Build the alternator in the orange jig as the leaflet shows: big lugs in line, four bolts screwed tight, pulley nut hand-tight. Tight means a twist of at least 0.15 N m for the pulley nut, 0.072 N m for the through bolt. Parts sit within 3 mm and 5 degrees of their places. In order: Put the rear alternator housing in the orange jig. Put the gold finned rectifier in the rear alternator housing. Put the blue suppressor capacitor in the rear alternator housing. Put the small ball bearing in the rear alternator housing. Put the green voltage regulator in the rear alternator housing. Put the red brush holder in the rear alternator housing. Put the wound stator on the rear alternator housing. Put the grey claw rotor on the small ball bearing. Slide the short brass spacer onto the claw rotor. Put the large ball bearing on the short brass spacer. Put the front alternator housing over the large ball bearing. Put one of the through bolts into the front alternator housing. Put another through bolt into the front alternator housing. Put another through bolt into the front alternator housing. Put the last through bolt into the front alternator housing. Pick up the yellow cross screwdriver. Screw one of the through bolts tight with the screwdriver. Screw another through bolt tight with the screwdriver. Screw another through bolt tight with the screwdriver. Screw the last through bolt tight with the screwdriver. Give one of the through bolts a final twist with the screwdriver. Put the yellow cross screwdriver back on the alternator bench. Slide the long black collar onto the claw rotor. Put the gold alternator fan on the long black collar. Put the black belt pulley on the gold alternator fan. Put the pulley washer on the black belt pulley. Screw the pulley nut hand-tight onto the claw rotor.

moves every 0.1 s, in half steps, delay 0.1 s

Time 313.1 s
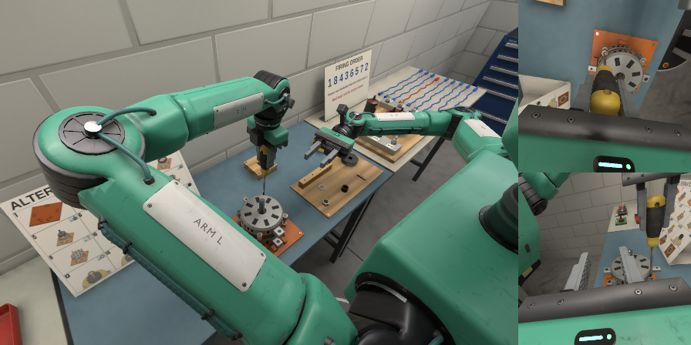C545 R537616378432505427426500568043e668614422 L504617377499600499555500417031e451549304

L500504497497620500500e487534510
L499504496499618499500
L499504496499620499500
L499504496499620499500e490530504
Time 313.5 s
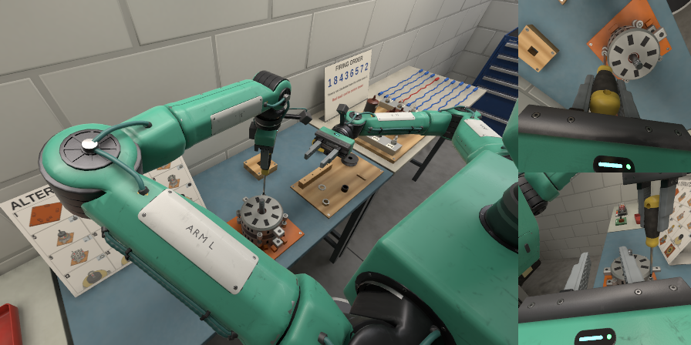C545 R538616378432505427426500568043e668614422 L504618377498600501462500408031e447558305

L499504499497622500500
L500504497499620501500
L500504497500618500500
L500502497499610499500e493526504
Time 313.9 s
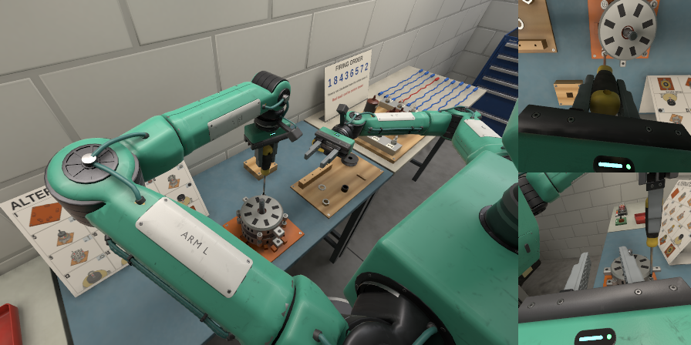C545 R538616378432505427426500568043e668614422 L504618377499600502404500471031e445564305

L500494497500568500500
L500488497500512500500
L500488497500452500500
L500494497500406500500
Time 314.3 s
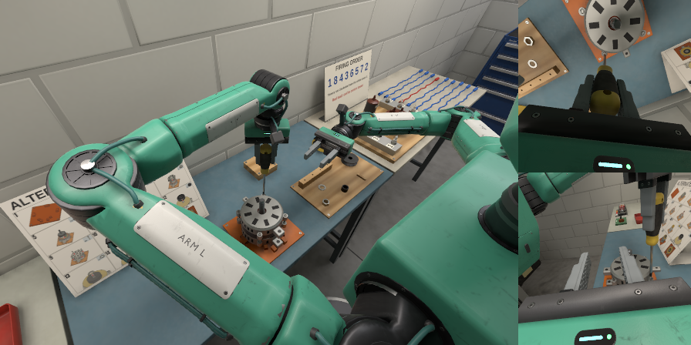C545 R537616378432505427426500568043e668614422 L504616378500600501400500492031e445564306

L499498496501386501500e509472497
L499498496501384501500
L500498497501384501500
L500498497501382501500e511472497
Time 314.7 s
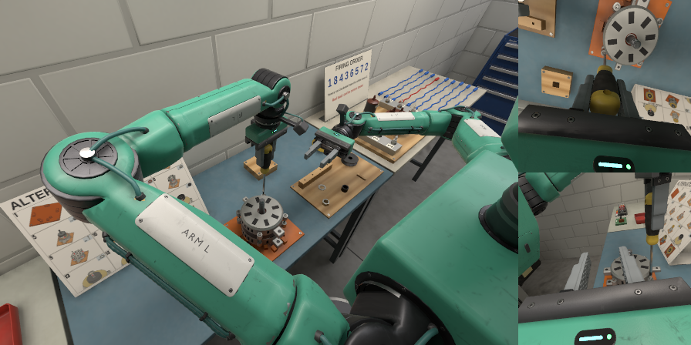C545 R537616378432505427426500568043e668614422 L504616377498600500438499421031e447559305

L500498497503384500500
L500496497503384500500e511474497
L499498496500384500500e514470497
L500498497500382500500
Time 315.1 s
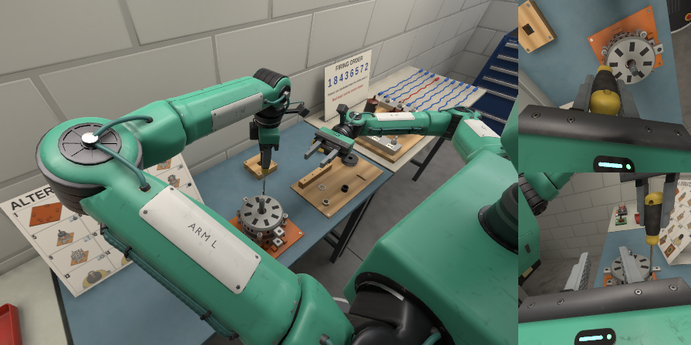C545 R537616378432505427426500568043e668614422 L504616377498600499520500402031e449553304

L500498497501384501500
L500498497501382501500e516468496
L502498496503382500500
L502496496501382501500
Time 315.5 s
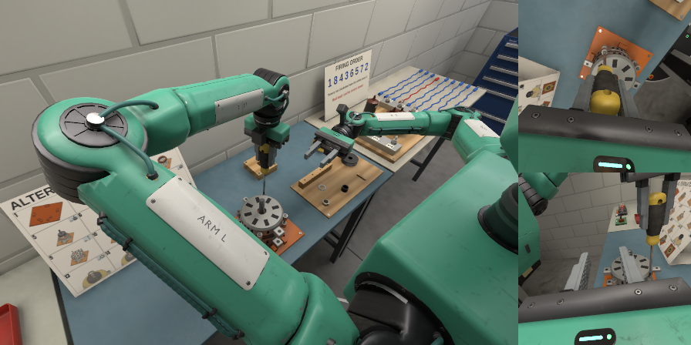C545 R537616378432505427426500568043e668614422 L504616377500600498588499452031e453546303

L502498496501382501500e521464496
L500498497501384501500
L500498497501382501500e527462496
L500498497501382501500
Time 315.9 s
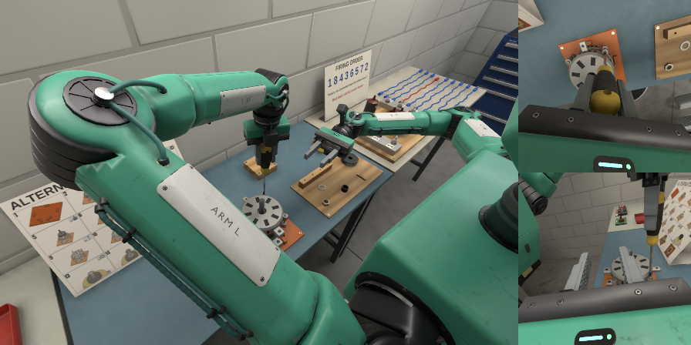C545 R537616378432505427426500568043e668614422 L505616377501600498593500536031e457538302

L500498497501382501500e533460496
L500498497500382500500
L500498497500384500500e540458498
L499498499501392501500
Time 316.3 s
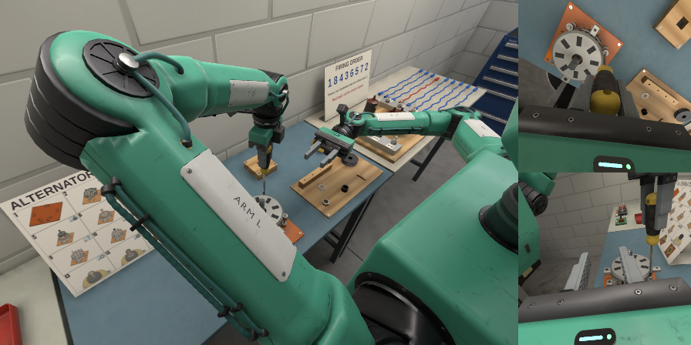C545 R537616378432505427426500568043e668614422 L505616377502600499532500595031e464529300

L500496497501432501500
hold
hold
hold
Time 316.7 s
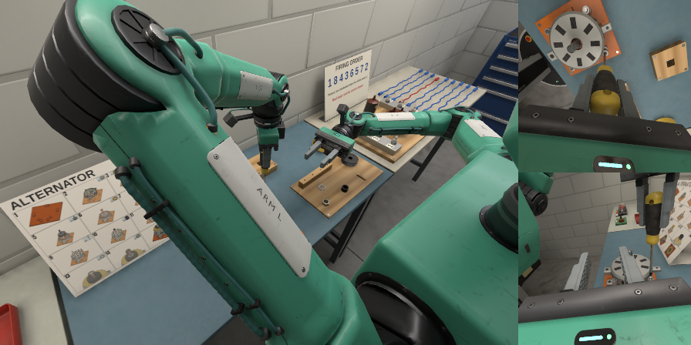C545 R538616378432505427426500568043e668614422 L505616377501600500492500600031e470523300

hold
L500506497500498500500
L499512499500506500500
L499510499500548500500
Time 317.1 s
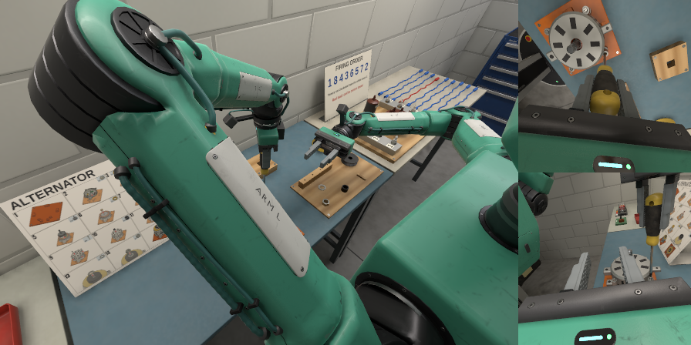C545 R538616378432505427426500568043e668614422 L505617378501600500492500600031e470523300

L500506497499592499500
L499506496500614497500
L499506496500620497500e460550508
L499506496499620499500
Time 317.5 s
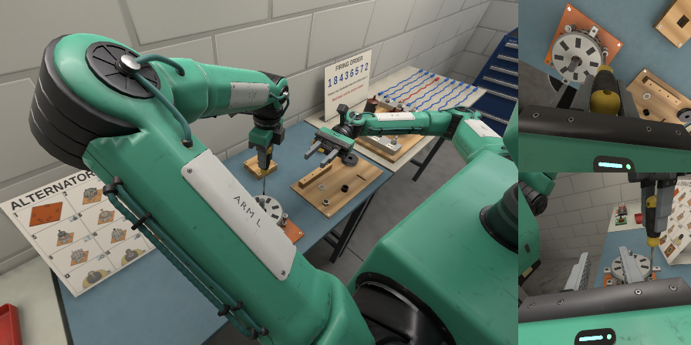C545 R538616378432505427426500568043e668614422 L505618378501600499555500584031e463530301

L500506497499618499500
L497506497499620499500e469548511
L497506497499620499500
L499506496499620499500
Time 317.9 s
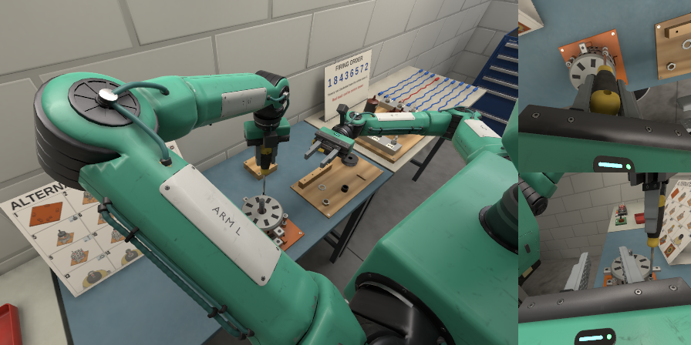C545 R538616378432505427426500568043e668614422 L505618378500600498599500512031e457539302

L499504496499620499500e477542508
L497504497499620499500
L497504497499620499500e483536508
L497504497499618499500
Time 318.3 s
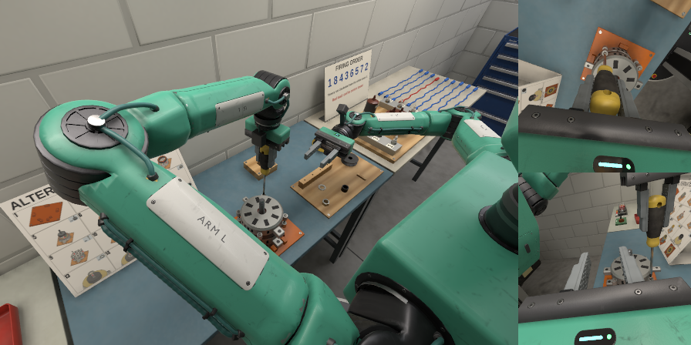C545 R538616378432505427426500568043e668614422 L504618378499600499573500431031e452547304

L499504496499620499500
L500504497500620500500e486536508
L500504497499620501500
L499504499499618501500
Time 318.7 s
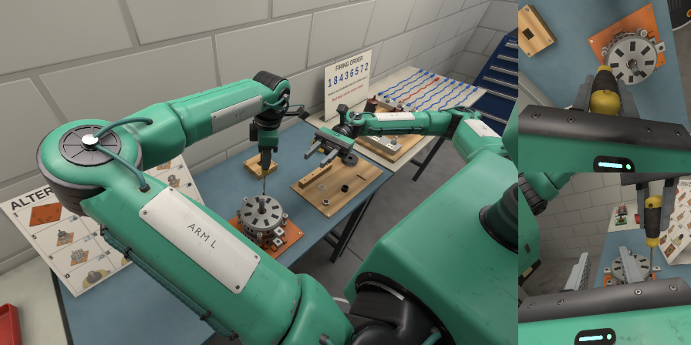C545 R537616378432505427426500568043e668614422 L504618378498600500483500401031e448555305

L499504499499620499500e490532504
L497504497499620499500
L500504497500620500500
L500504497500620500500e491530505
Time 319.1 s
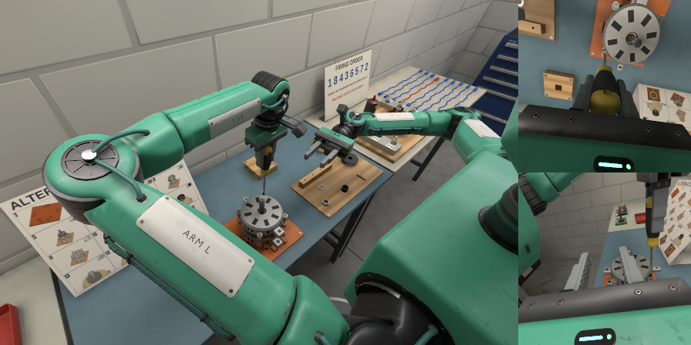C545 R537616378432505427426500568043e668614422 L504618378499600501413500450031e446562305

L500502497500610500500
L499496499500566500500
L499490499500512500500
L500488497501452501500
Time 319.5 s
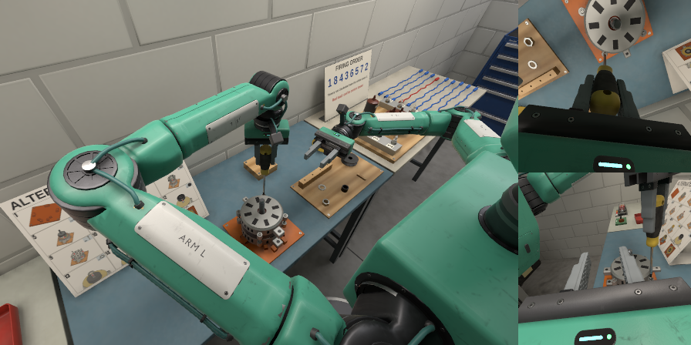C545 R537616378432505427426500568043e668614422 L504617378500600501400500498031e445565306

L502492496501408501500e507472496
L502496496501386501500
L500498497501382501500
L500500497503384500500e510476499
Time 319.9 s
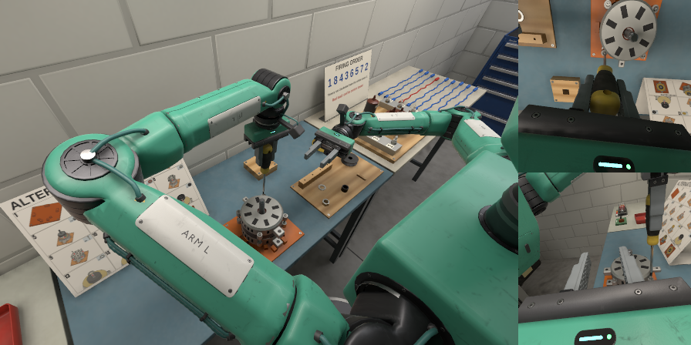C545 R538616378432505427426500568043e668614422 L504616378498600501424499435031e447560305

L497498497501384499500
L499496496501382499500e511472497
L499498496500382500500
L500498497501384501500e516470499
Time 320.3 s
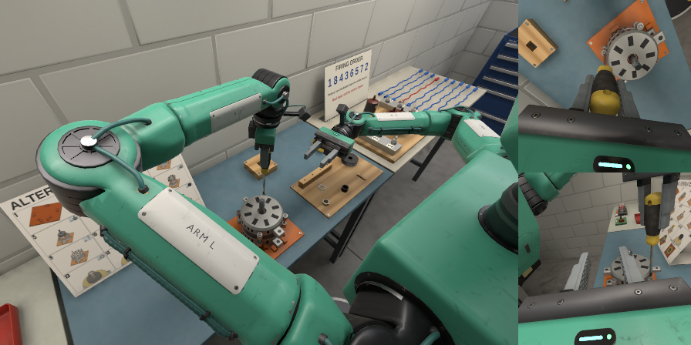C545 R537616378432505427426500568043e668614422 L504616378499600500500500400031e449554304

L500498497501384501500
L502498496501384501500
L502498496501382501500e517468498
L500498497501382501500
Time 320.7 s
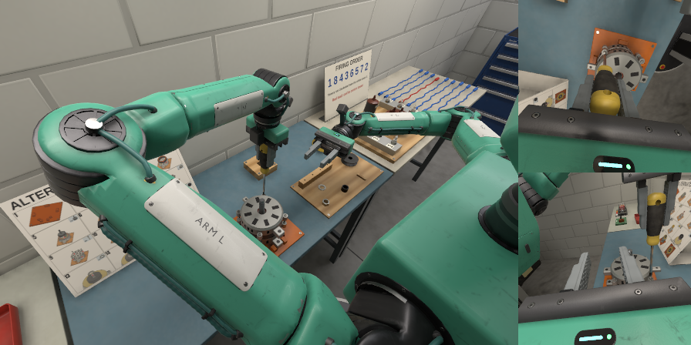C545 R537616378432505427426500568043e668614422 L504617377499600498576500435031e452548303

L500498497501382501500e521464496
L500498497501384499500
L500496497503384500500e524464496
L500498497501384501500
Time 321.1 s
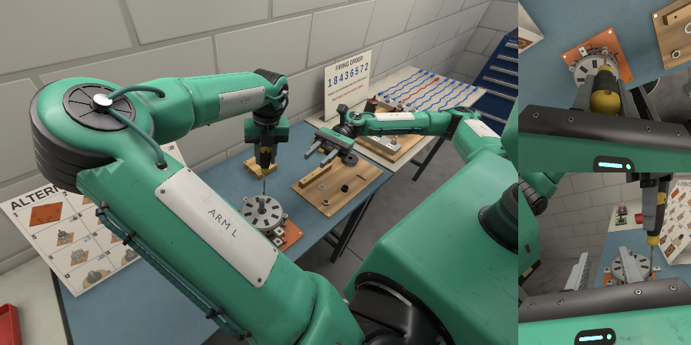C545 R538616378432505427426500568043e668614422 L504617378501600498599499516031e456540302

L502498496501384501500e531460498
L501498499500382500500
L501498499500382500500
L500498497501384501500e542458498
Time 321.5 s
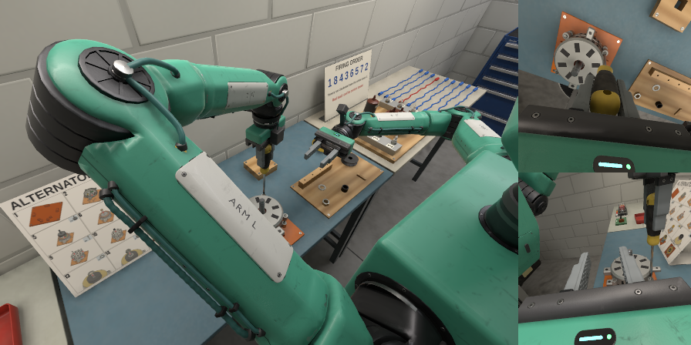C545 R537616378432505427426500568043e668614422 L505617378502600499551500586031e462531301

L500498497501392501500
L500496497500430500500
hold
L497498497500496500500
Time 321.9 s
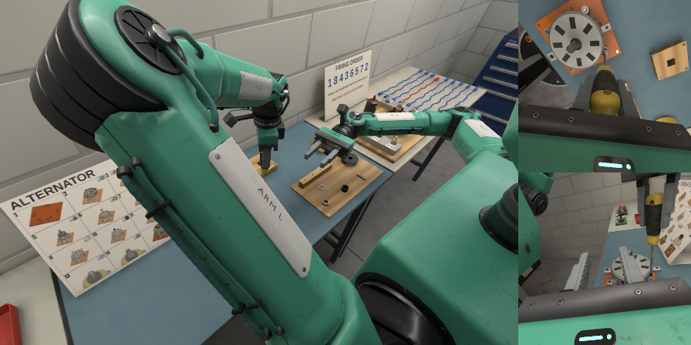C545 R538616378432505427426500568043e668614422 L505617378502600500491500600031e470523300

hold
hold
L502506496
L502512496500510500500e479522509
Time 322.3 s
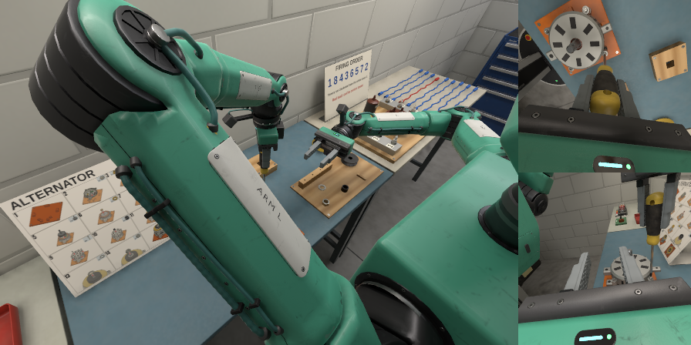C545 R537616378432505427426500568043e668614422 L505617378502600500490500600031e470523300

L502510496500550500500e456544509
L499506496500594497500
L499506496500616497500
L499506496500618497500
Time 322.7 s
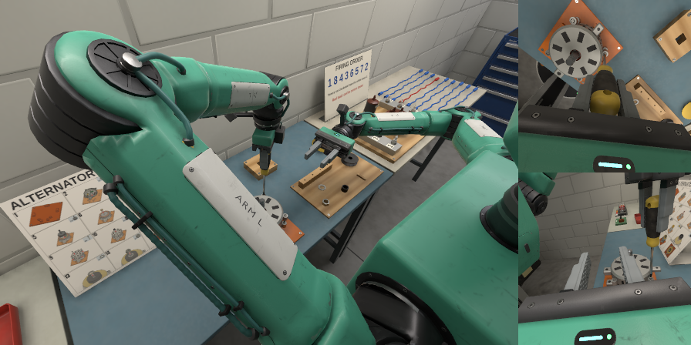C545 R538616378432505427426500568043e668614422 L505618378501600500536500593031e464530301

L500506497499618499500
L500506497499620499500e471546511
L499506496499622499500
L499506496499618499500
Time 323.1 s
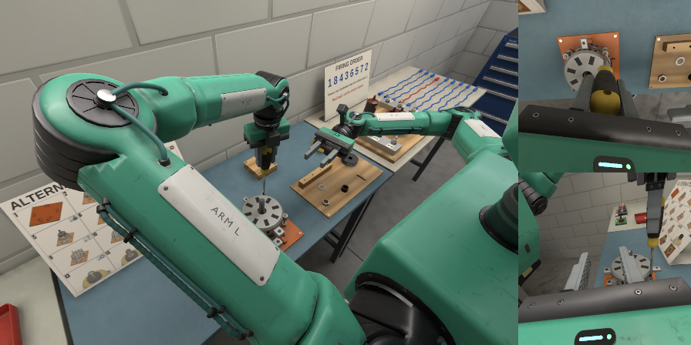C545 R538616378432505427426500568043e668614422 L505618377500600499595501532031e457539302

L499506496497618497500e479542509
L499504496497620497500
L499504496499620499500
L499504496499620499500e483538508
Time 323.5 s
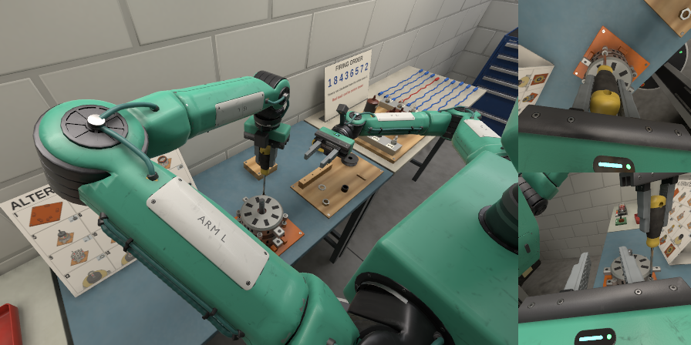C545 R537616378432505427426500568043e668614422 L504618377499600499585500448031e452547303

L499504496499618499500
L500504497497620500500
L500504497497620500500e489534508
L500504497499620499500
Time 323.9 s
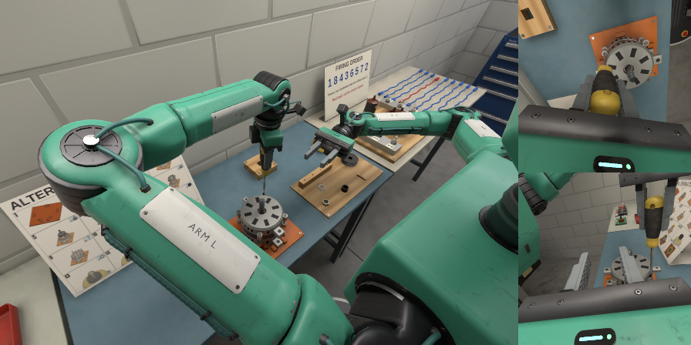C545 R538616378432505427426500568043e668614422 L504618378498600500505500400031e448555305

L499504496499620499500e489532505
L499504496499620499500
L500504497499620499500
L500504497497620500500e493530507
